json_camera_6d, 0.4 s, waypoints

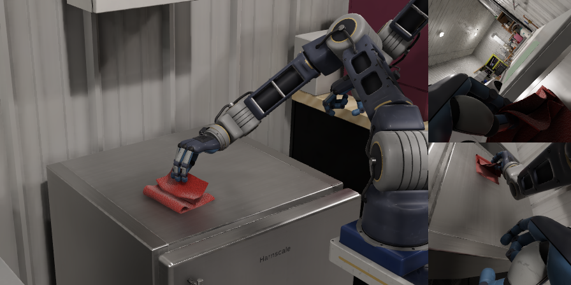R 315 -65 1746, -1 92 38, -100 0 -3, 26, tips 14 13 90, 13 65 91, 5 36 63, -8 34 55. L -83 76 1640, -42 91 -6, 59 32 74, 0, tips 15 -30 106, 22 -41 105, 4 -43 106, -11 -38 102. Camera 745, 1 -93 -38
{"right": {"position": [0.315, -0.065, 1.746], "rotation": [0.025, 0.381, -0.924, -1.000, 0.002, -0.027], "gripper": 0.026, "thumb": [0.014, 0.013, 0.090], "index": [0.013, 0.065, 0.091], "middle": [0.005, 0.036, 0.063], "ring": [-0.008, 0.034, 0.055]}, "left": {"position": [-0.083, 0.076, 1.640], "rotation": [-0.691, -0.277, 0.667, 0.589, 0.319, 0.742], "gripper": 0.000, "thumb": [0.015, -0.030, 0.106], "index": [0.022, -0.041, 0.105], "middle": [0.004, -0.043, 0.106], "ring": [-0.011, -0.038, 0.102]}}

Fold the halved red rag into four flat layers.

{"right": {"position": [0.315, -0.065, 1.746], "rotation": [0.025, 0.381, -0.924, -1.000, 0.002, -0.027], "gripper": 0.026, "thumb": [0.014, 0.013, 0.090], "index": [0.013, 0.066, 0.091], "middle": [0.005, 0.036, 0.062], "ring": [-0.008, 0.034, 0.055]}, "left": {"position": [-0.085, 0.071, 1.637], "rotation": [-0.691, -0.277, 0.667, 0.600, 0.293, 0.744], "gripper": 0.000, "thumb": [0.015, -0.052, 0.097], "index": [0.017, -0.031, 0.101], "middle": [0.004, -0.035, 0.102], "ring": [-0.011, -0.039, 0.102]}}
